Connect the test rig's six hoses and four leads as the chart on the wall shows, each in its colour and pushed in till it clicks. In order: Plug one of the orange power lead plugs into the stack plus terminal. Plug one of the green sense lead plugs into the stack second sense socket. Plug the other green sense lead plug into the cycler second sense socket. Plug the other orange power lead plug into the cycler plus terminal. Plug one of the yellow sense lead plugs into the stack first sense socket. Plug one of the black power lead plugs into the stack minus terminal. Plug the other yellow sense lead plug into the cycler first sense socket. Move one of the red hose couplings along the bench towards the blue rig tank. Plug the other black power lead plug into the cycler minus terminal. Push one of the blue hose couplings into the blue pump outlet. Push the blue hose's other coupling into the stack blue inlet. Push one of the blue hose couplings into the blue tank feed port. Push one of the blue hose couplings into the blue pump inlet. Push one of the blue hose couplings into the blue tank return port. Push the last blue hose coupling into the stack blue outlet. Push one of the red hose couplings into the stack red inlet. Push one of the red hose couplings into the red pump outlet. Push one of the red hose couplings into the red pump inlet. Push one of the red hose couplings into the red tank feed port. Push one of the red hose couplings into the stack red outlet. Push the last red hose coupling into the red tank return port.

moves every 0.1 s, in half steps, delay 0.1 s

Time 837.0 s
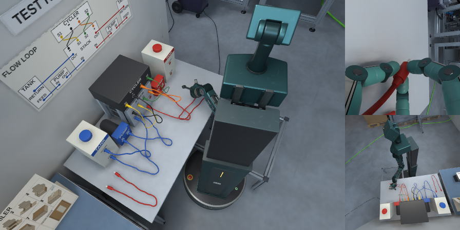C560 R522795476502557582574444537013t500487651i514508651m488507651e566764379

R459496491505436487500t499519489i483489489m521482483
R459498491507436488500t499519489i483489489m521482483
R459498491506436489500t499519488i483489489m521482483
R459498491508438490500t499520488i483489489m521482483
R453498493508438490500t499520488i484489489m521481483
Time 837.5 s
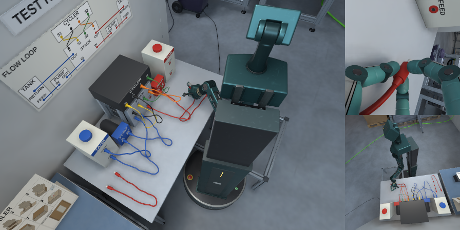C560 R510794474462555574536435567012t500487651i514508651m488507651e564764382

R440500495507446492500t499518490i485490491m519482485
R427502496506456496500t499518489i485490491m520482484
R417506499503472497500t499515492i491493495m515484489
R414508502t499515492i490493495m515484488
R416508507t499517490i488492493m517482486
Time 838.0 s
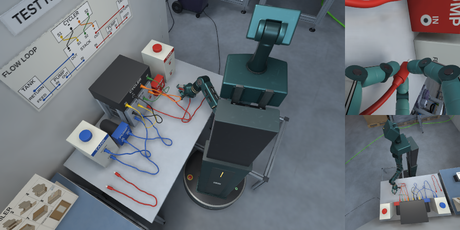C560 R491795472439554558506430571013t500487651i514508651m488507651e559763393

R423506512500500500500t499519489i485490491m520481484
R436504517t499520488i484490490m521481483
R450504520t499520488i484490490m521480483
R469502514t499520488i485490491m521480483
Rt499520488i485490491m521480483
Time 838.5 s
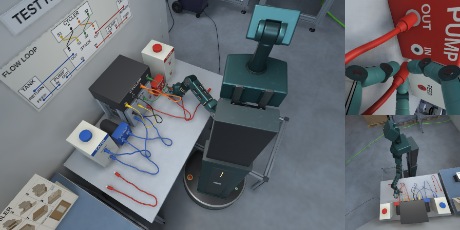C560 R474797476439554558506430571012t500487651i514508651m488507651e550760402

R500500500t499516491i490493494m516483487
Rt499515492i493495496m514484489
Rt499515492i493495496m514483489
Rt499515492i493495496m514483489
Rt499515491i493495496m514483488
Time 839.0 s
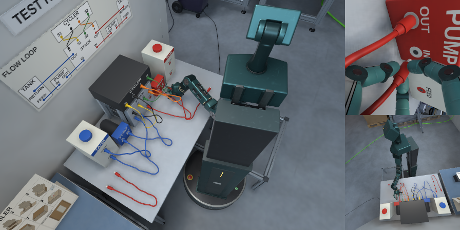C560 R473797476439554558506430571013t500487651i515508651m488507651e549760403

Rt499515491i493495496m514483488
Rt499516492i493495497m514483489
Rt499516492i494495497m514483489
Rt499516492i494494497m514483489
Rt498516491i494494496m514483488
Rt498516491i494494497m514483489
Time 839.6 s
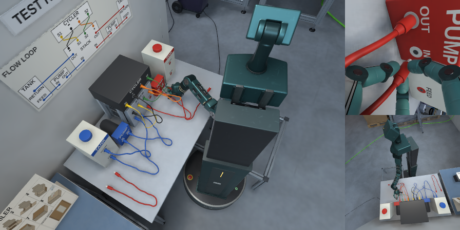C560 R473797476439554558506430571013t500487651i515509651m488507651e549760403

Rt498516491i494494497m514483489
Rt498516491i494494497m514483489
Rt498516491i494494497m514483489
Rt498516491i494494497m514483489
Rt498516491i494494497m514483489
Rt498516491i494494497m514483489
Rt498516491i494494497m514483489
Rt498516491i494494497m514483489
Rt498516491i494494497m514483489
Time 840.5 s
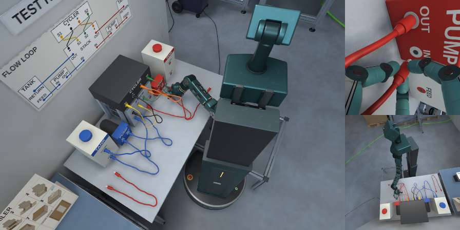C560 R473797476439554558506430571013t500487651i515508651m488507651e549760403

Rt498516491i494494497m514483489
Rt498516491i494494496m514483489
Rt498516491i494494496m514483489
Rt498516491i494494496m514483489
Rt498516491i494494497m514483489
Rt498516491i495494497m514483489
Rt498516491i495494497m514483489
Rt498516491i494494497m514483489
Rt498516491i494494497m513484489
Rt498516491i494494497m513484489
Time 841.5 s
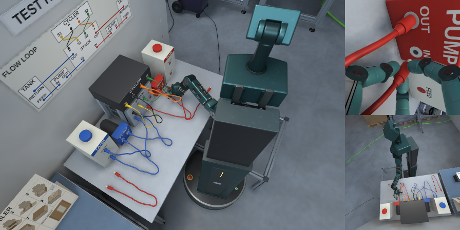C560 R473797476439554558506430571013t500487651i515508651m488507651e549760403

Rt498516490i495494496m513484489
Rt498516490i495494496m513484489
Rt498516490i495494496m513484489
Rt498516491i495494497m514484489
Rt498516491i495494497m514484489
Rt498516491i495494497m514484489
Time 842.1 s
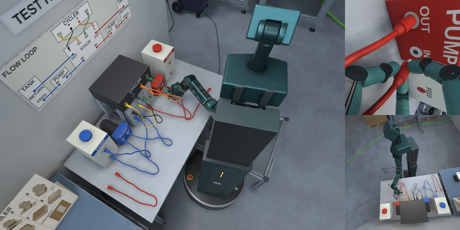C560 R473797476439554558506430571013t500487651i515509651m488507650e549760403

Rt498516491i495494497m514484489
Rt498516491i495494497m514484489
Rt498516491i495494497m514484489
Rt498516491i495494497m514484489
Rt498516491i495494497m514484489
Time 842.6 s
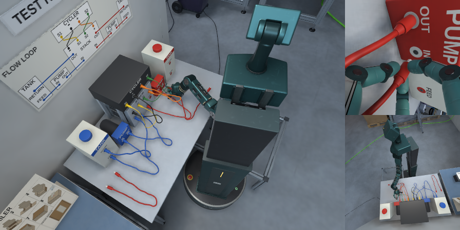C560 R473797476439554558506430571013t500487651i515509651m488507650e549760403

Rt498516491i495494497m514484489
Rt498516491i495494497m514484489
Rt498516491i495494497m514484489
Rt498516491i495494497m514484489
Rt498516491i495494497m514484489
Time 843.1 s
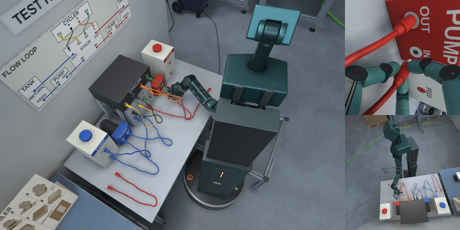C560 R473797476439554558506430571013t500487651i515509651m488507650e549760403

Rt498516491i495494497m514484489
Rt498516491i495494497m514484489
Rt498516491i495494497m514484489
Rt498516491i495494497m514484489
Rt498516491i495494497m514484489
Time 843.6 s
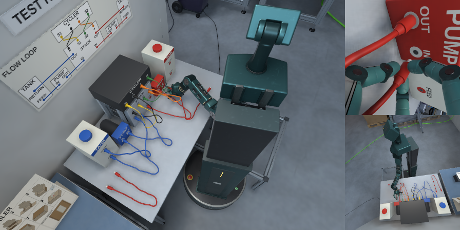C560 R473797476439554558506430571013t500487651i515509651m488507650e549760403

Rt498516491i495494497m514484489
Rt498516491i495494497m514484489
Rt498516491i495494497m514484489
Rt498516491i495494497m514484489
Rt498516491i495494497m514484489
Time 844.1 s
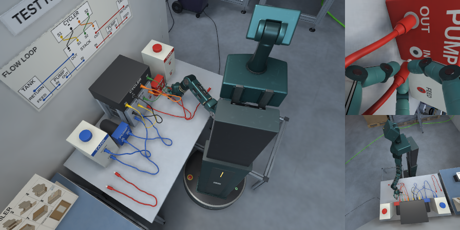C560 R473797476439554558506430571013t500487651i515509651m488507650e549760403

Rt498516491i495494497m514484489
Rt498516491i495494497m514484489
Rt498516491i495494497m514484489
Rt498516491i495494497m514484489
Rt498516491i495494497m514484489
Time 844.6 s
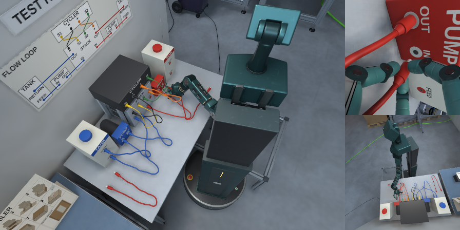C560 R473797476439554558506430571013t500487651i515509651m488507650e549760403

Rt498516491i495494497m514484489
Rt498516491i495494497m514484489
Rt498516491i495494497m514484489
Rt498516491i495494497m514484489
Rt498516491i495494497m514484489
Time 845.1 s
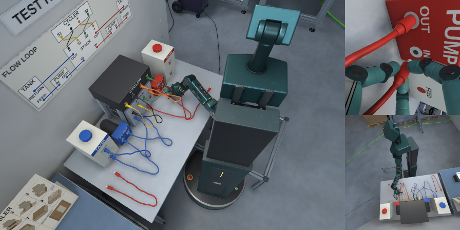C560 R473797476439554558506430571013t500487651i515509651m488507650e549760403

Rt498516491i495494497m514484489
Rt498516491i495494497m514484489
Rt498516491i495494497m514484489
Rt498516491i495494497m514484489
Rt498516491i496494498m514484489
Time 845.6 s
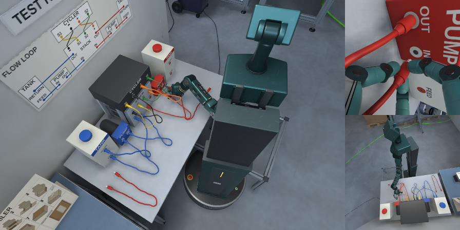C560 R473797476439554558506430571013t500487651i515509651m488507650e549760403

Rt498516491i496494498m514484489
Rt498516491i495494497m514484489
Rt498516491i495493497m514484489
Rt498516491i495493497m514484489
Rt498516491i495493497m514484489
Rt498516491i495493497m514484489
Rt498516491i495493497m514484489
Rt498516491i496493497m514484489
Rt498516491i496493497m514484489
Rt498516491i496493497m514484489
Rt498516491i496493497m514484489
Rt498516491i496493497m514484489
Rt498516491i496493497m514484489
Rt498516491i496493497m514484489
Rt498516491i496493497m514484489
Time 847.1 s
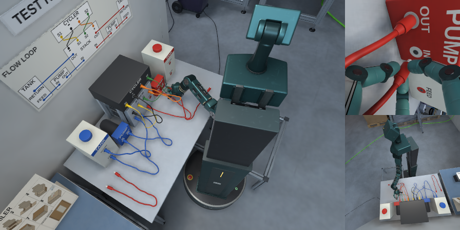C560 R473797476439554558506430571013t500487651i515509651m488507650e549760403

Rt498516491i496493497m514484489
Rt498516491i496493497m514484489
Rt498516491i496493497m514484489
Rt498516491i496493498m514484489
Rt498516491i496493498m514484489
Rt498516491i496493497m514484489
Rt498516491i496493497m514484489
Rt498516491i496493497m514484489
Rt498516491i496493497m514484489
Rt498516491i496493497m514484489
Rt498516491i496493497m514484489
Rt498516491i496493497m514484489
Rt498516491i496493497m514484489
Rt498516491i496493497m514484489
Rt498516491i496493497m514484489
Rt498516491i496493497m514484489
Rt498516491i496493497m514484489
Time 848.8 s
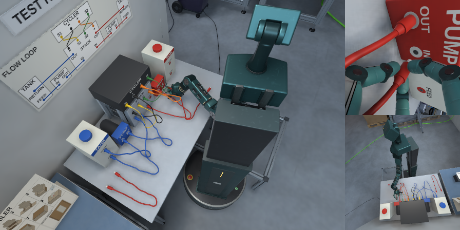C560 R473797476439554558506430571013t500487651i515509651m488507650e549760403

Rt498516491i496493497m514484489
Rt498516491i496493498m514484489
Rt498516491i496493498m514484489
Rt498516491i496493497m514484489
Rt498516491i496493497m514484489
Rt498516491i496493497m514484489
Rt498516491i496493497m514484489
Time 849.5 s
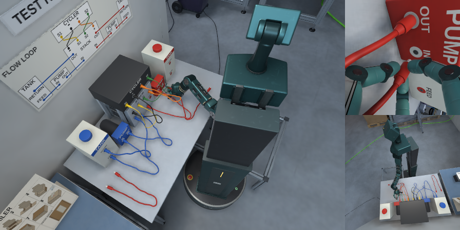C560 R473797476439554558506430571013t500487651i515509651m488507650e549760403

Rt498516491i496493497m514484489
Rt498516491i496493497m514484489
Rt498516491i496493497m514484489
Rt498516491i496493497m514484489
Rt498516491i496493497m514484489
Rt498516491i496493497m514484489
Rt498516491i496493498m514484490
Rt498516491i496493498m514484490
Rt498516491i496493497m514484489
Rt498516491i496493497m514484489
Rt498516491i496493497m514484489
Rt498516491i496493497m514484489
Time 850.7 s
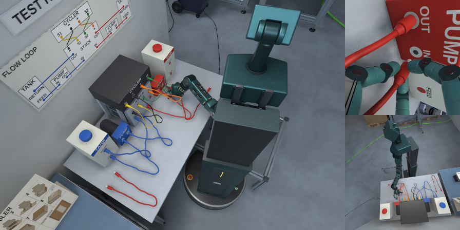C560 R473797476439554558506430571013t500487651i515509651m488507651e549760403

Rt498516491i496493497m514484489
Rt498516491i496493497m514484489
Rt498516491i496493497m514484489
Rt498516491i496493497m514484489
Rt498516491i496493497m514484489
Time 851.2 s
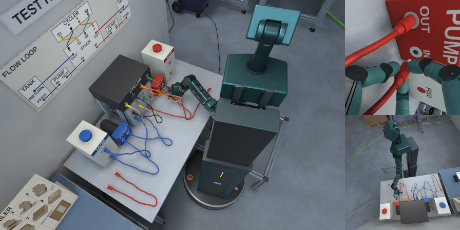C560 R473797476439554558506430571013t500487651i515509651m488507651e549760403

Rt498516491i496493497m514484489
Rt498516491i496493498m514484489
Rt498516491i496493498m514484489
Rt498516491i496493497m514484489
Rt498516491i496493497m514484489
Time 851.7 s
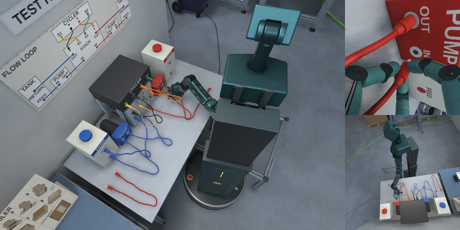C560 R473797476439554558506430571013t500487651i515509651m488507651e549760403

Rt498516491i496493497m514484489
Rt498516491i496493497m514484489
Rt498516491i496493497m514484489
Rt498516491i496493497m514484489
Rt498516491i496493497m514484489
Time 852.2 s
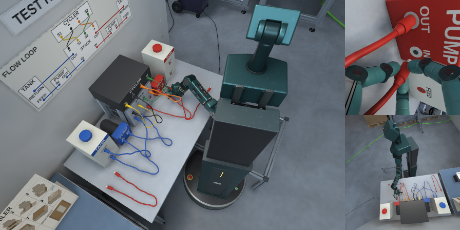C560 R473797476439554558506430571013t500487651i515509651m488507651e549760403

Rt498516491i496493497m514484489
Rt498516491i496493497m514484489
Rt498516491i496493497m514484489
Rt498516491i496493497m514484488
Rt498516491i496493497m514484488
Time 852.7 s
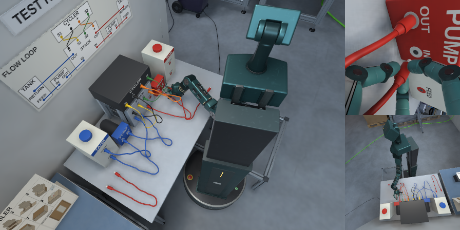C560 R473797476439554558506430571013t500487651i515509651m488507651e549760403

Rt498516491i496493497m514484489
Rt498516491i496493497m514484489
Rt498516491i496493497m514484489
Rt498516491i496493497m514484489
Rt498516491i496493497m514484489
Rt498516491i497493498m514484489
Rt498516491i497493498m514484489
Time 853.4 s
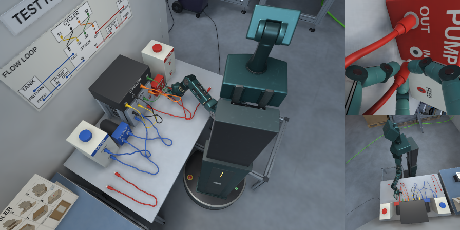C560 R473797476439554558506430571013t500487651i515509651m488507650e549760403

Rt498516491i496493497m514484489
Rt498516491i496493497m514484489
Rt498516491i496493497m514484489
Rt498516491i496493497m514484489
Rt498516491i497493498m514484489
R496502505504494506500t498516491i497493498m514484489
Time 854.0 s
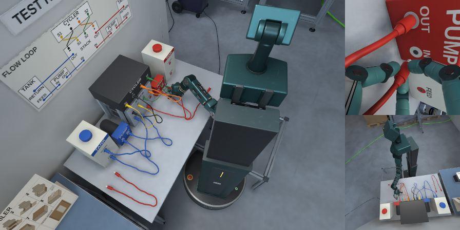C560 R473797476439554558506430571013t500487651i515509651m488507650e549760403

R490506511507486515500t498516491i497493498m514484489
R487508512506486517500t498516491i496493497m514484489
R485504512504490512500t498516491i496492497m514484489
R486500510502496507500t498516491i496492497m514484489
R487500506501498503500t498516491i496493497m514484489
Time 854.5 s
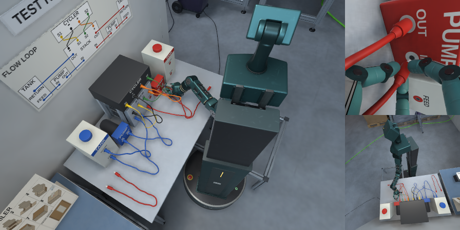C560 R470798479429544554508428569013t500487651i515509651m488507650e550760404

R488500504t498516491i496493497m514484489
R489500507t498516491i497493497m514484489
R492500505t498516491i497493497m514484489
Rt498517490i494491496m515483488
Rt498519489i491490495m518482486
